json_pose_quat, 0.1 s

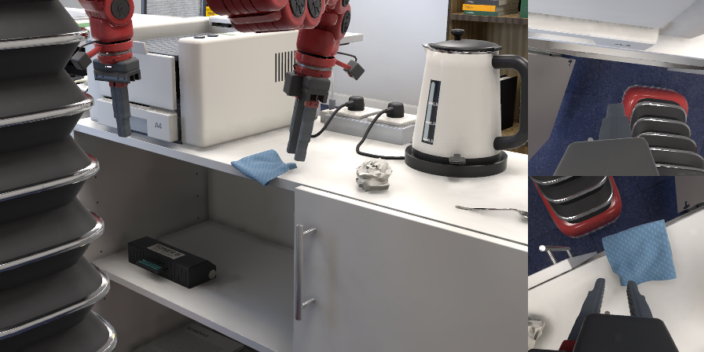R 465 -22 841, -10 15 -98, 49 87 8, 30. L 336 300 848, 9 2 -100, 21 -98 0, 0. Camera -491 -834 1180, 70 65 -29, 68 -73 0
{"right": {"position": [0.465, -0.022, 0.841], "rotation": [0.069, -0.252, -0.963, -0.061], "gripper": 0.030}, "left": {"position": [0.336, 0.300, 0.848], "rotation": [0.005, -0.993, -0.105, -0.043], "gripper": 0.000}}

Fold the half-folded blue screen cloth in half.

{"right": {"position": [0.466, -0.013, 0.843], "rotation": [0.029, -0.163, -0.986, -0.027], "gripper": 0.027}}
